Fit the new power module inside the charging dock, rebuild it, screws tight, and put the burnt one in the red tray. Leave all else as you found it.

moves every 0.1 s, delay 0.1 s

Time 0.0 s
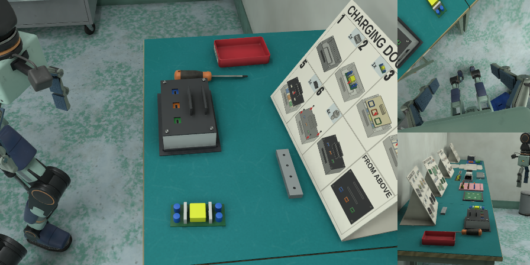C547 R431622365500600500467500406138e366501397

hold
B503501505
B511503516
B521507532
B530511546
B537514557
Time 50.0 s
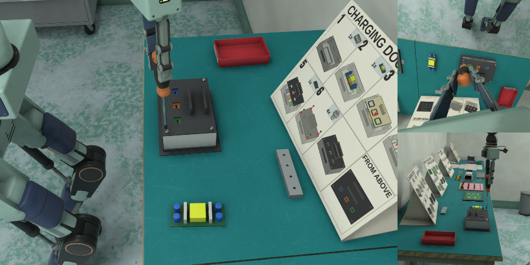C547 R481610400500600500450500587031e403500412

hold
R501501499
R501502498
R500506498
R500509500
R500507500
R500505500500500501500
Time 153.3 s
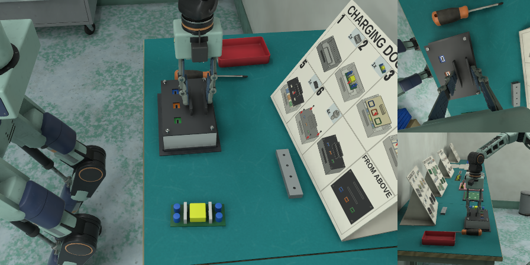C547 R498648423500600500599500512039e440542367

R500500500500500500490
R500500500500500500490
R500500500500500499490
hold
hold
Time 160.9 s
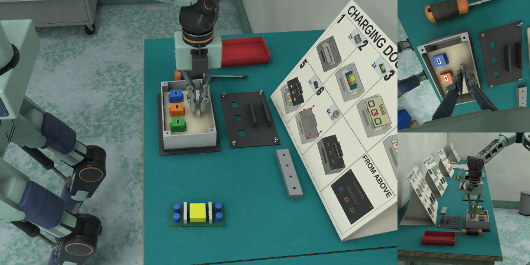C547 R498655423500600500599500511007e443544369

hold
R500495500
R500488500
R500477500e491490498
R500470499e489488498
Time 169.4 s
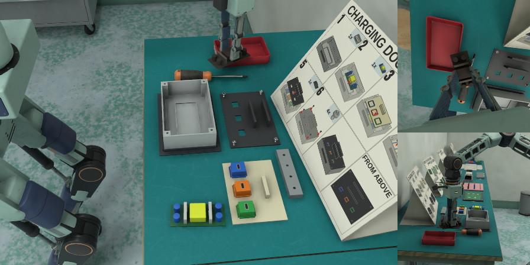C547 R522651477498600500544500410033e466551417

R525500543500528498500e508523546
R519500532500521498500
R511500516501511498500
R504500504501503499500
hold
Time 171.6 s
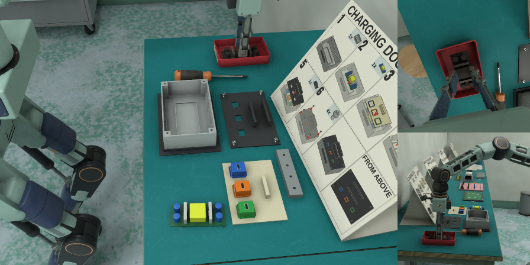C547 R529661490499600501515501401033e469563432

hold
R500500500500500500514
hold
hold
hold
R500495500500500499500
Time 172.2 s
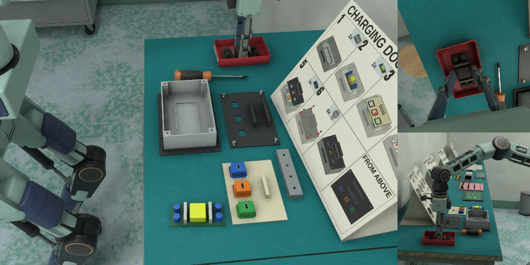C547 R529661490499600501515501401047e469563432

R500481499499500499500
R498469491499500499508
R494463476500501500500
R491468460
R488482448500502501500e487472455
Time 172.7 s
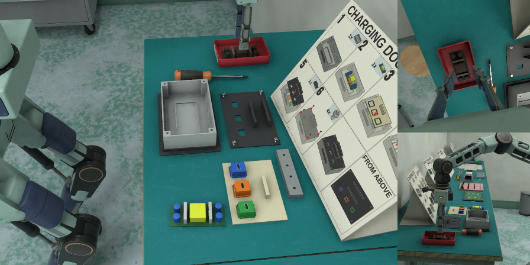C547 R528648483501600500514500401055e465549423

R486496442500502501500e487479453
R486501441e484481456
R485500440500502501500e482482458
R485500440e481484461
R486500440500502501500e479486464
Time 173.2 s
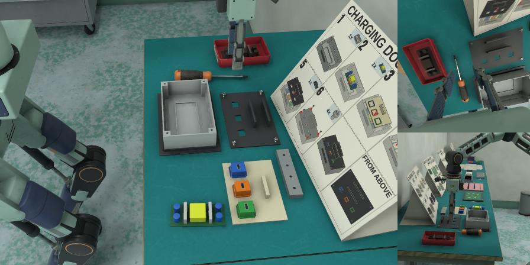C547 R520645451501600500511500401055e455538399

R485500439e478488465
R485500438499502501500e476490466
R485500440e477492470
R486500440500502501500e476493471
R486500441500502501500e477495473
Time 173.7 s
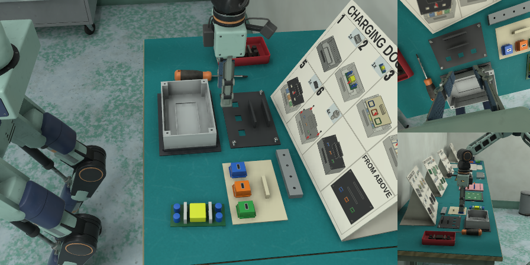C547 R513645418501600500508500400055e442532380

R486502441e477497475
R486504441499502500500e478500475
R485507441
R485509440500502501500
R486508441500502501500
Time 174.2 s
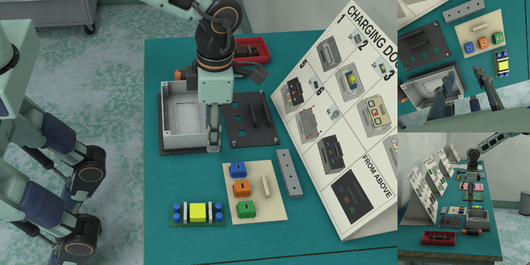C547 R505647385501600500505500400055e430532366

R485505440e480508478
R486501446499501500500e481507480
R489500457499502500500e486505486
R494500471
R497501487
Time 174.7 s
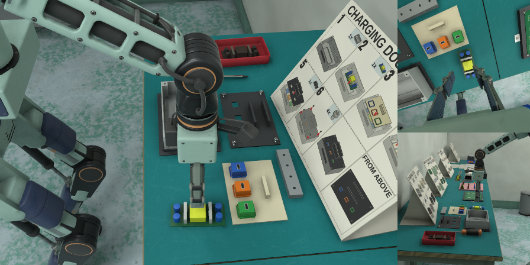C547 R498649357500600500501500400055e421536357

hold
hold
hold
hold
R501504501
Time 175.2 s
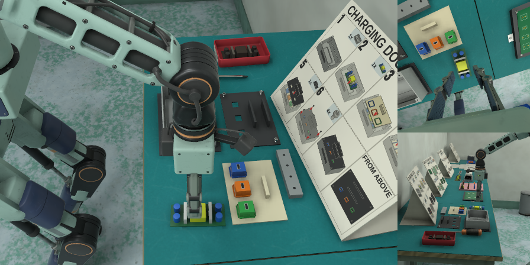C547 R498649355500600500501500400055e421536357

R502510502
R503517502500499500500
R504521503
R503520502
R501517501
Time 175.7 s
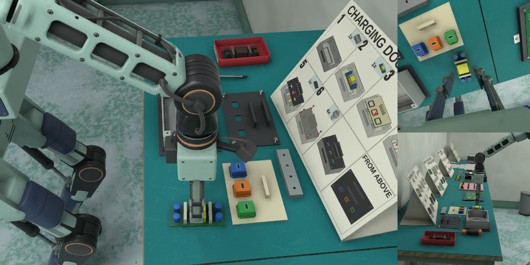C547 R499657356500600500502500400055e425540356

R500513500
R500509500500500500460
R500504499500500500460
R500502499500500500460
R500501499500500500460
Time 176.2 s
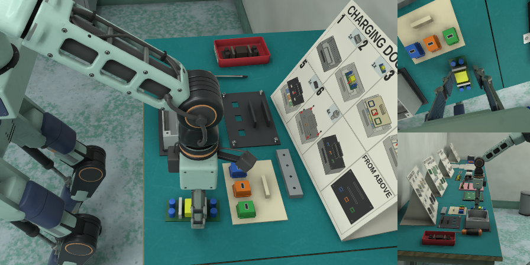C547 R500662356500600500502500400043e426543356

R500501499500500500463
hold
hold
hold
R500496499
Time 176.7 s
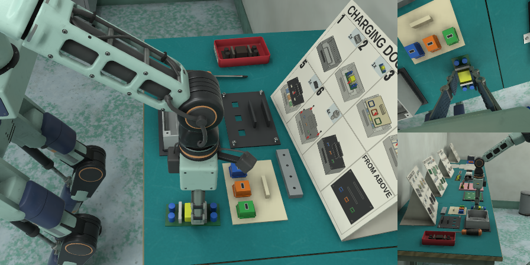C547 R499662356500600500502500400033e427543356

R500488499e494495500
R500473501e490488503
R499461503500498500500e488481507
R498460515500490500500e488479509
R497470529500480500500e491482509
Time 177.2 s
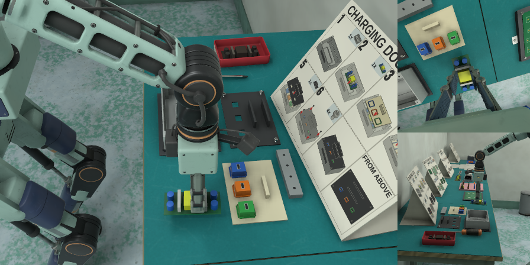C547 R499647359501600500509500400033e421535358

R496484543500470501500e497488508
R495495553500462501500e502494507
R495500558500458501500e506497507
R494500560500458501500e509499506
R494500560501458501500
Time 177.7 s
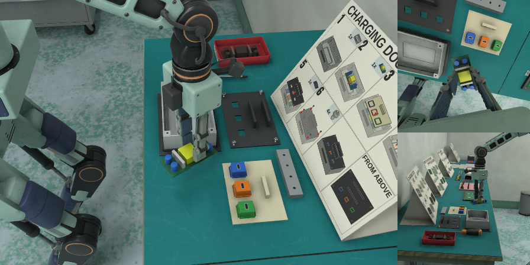C547 R496643387500600499571499430033e422531362

R494500559501458501500
R494500559501458500500e517505508
R494500557501460500500e519508508
R495500548501467501500e518508508
R497502536501475501500e516508507
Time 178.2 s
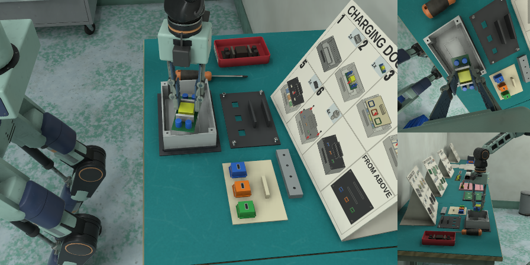C547 R492643418500600500600500498033e432533368

R498511519501486500500e513509503
R499520506e511511500
R500522500e509511499
R500519500e507509499
R500510500
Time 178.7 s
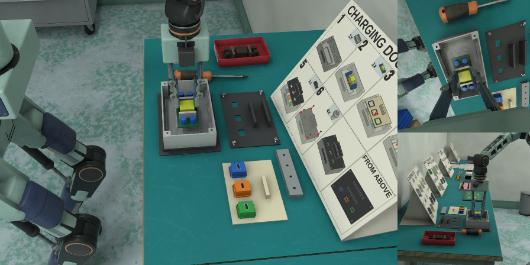C547 R492652423500600500599500511033e438539368

R500503500
hold
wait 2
R500505502500499498500
R500510504501499495500
R500512503502500495500
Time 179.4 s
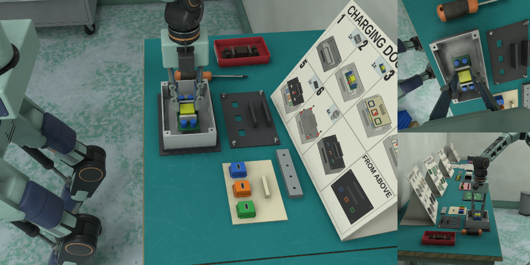C547 R492655423502600501599498511033e438539368

R499512501502500496500
R500509500
R500505500
R499504499
R498504498
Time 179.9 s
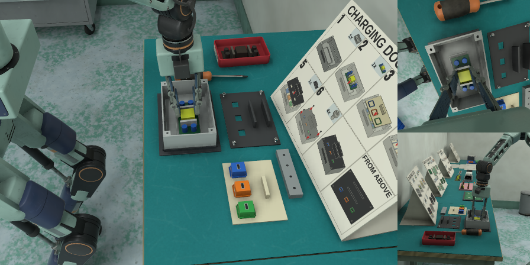C547 R491659424507600502599493511033e438539368

R498504497
R498504497
R499505497500500502500
R500505499499500504500
R500506499499500505500
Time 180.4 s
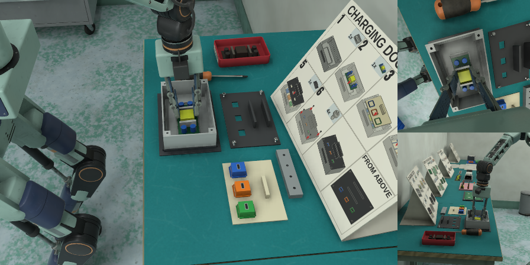C547 R491659424505600501599495511033e439540368

R500506500499500504500
R500506500
R501506500499500501500
hold
hold
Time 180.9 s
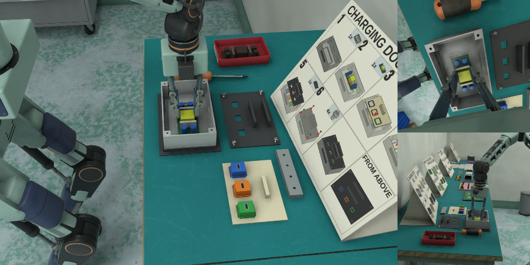C547 R492659424501600501599499511033e441541369

hold
R500503501
R500500501
R500494501e499500499
R500488500
R500487500
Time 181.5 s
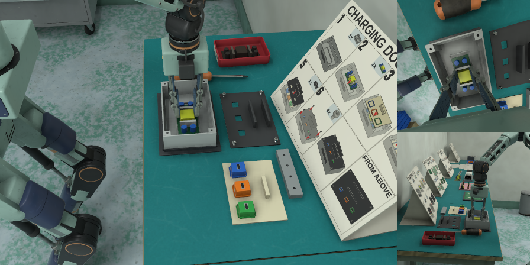C547 R492658424500600500599500511033e440541369

R500491500
hold
hold
hold
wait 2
R500504503501501497500
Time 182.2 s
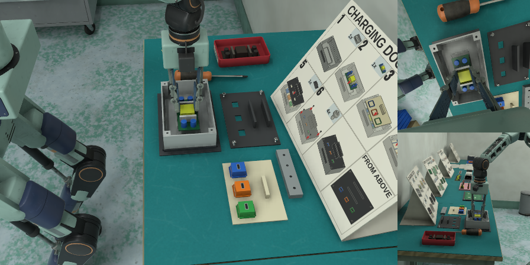C547 R492655424500600500599500511033e439540369

R500507506502501495500
R500508504501500495500
R499508501501500497500
R499507500
R499505500
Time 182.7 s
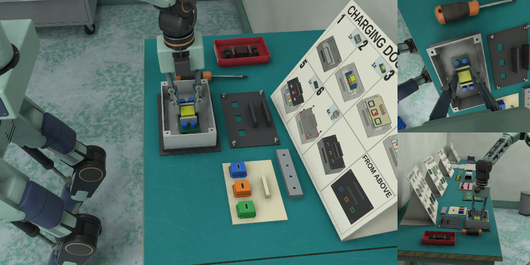C547 R491659425506600502599493510033e439539369

R499503499
hold
R498502498
R498503497
R498503497
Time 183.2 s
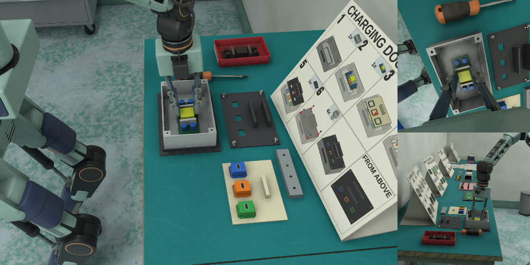C547 R491659425507600504599493510033e438539368

R498502498
R499503498498500502500
R499503498497500504500
R500504499497500504500
R501505499497500504500
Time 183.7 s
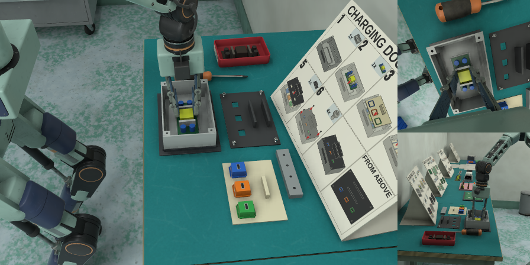C547 R491660425503600502599497510033e440541369

R501505500
hold
R501505501
hold
hold
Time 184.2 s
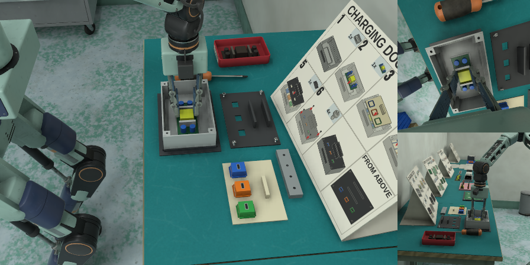C547 R491660425500600501599500510033e442542370

R501502500
R501498500
R501492500
R500487501e496495499
R500488500
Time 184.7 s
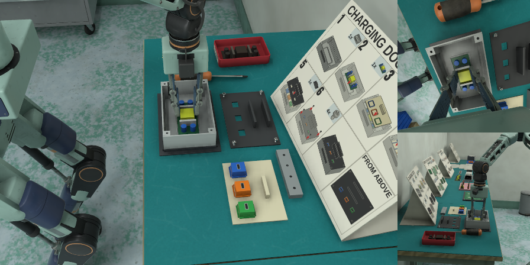C547 R491658425500600500599500510033e441540370

R500492500
hold
R500498500
hold
hold
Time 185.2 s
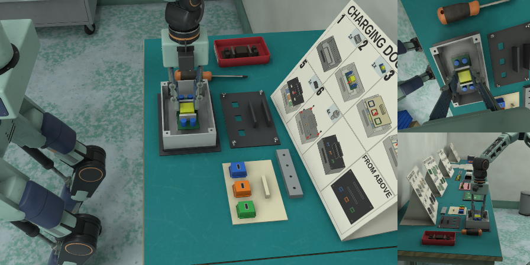C547 R491655425500600500599500510033e440539370

hold
R500504501501500497500
R500508501501500495500
R500508500501500496500
R499508500501500497500
R499507500501500498500
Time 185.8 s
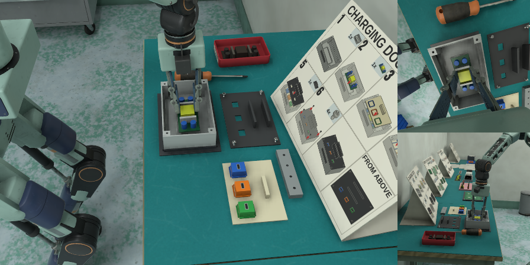C547 R492658425506600502599494510033e439539369

R500504500
R499504500
R499503499
R498504498
hold
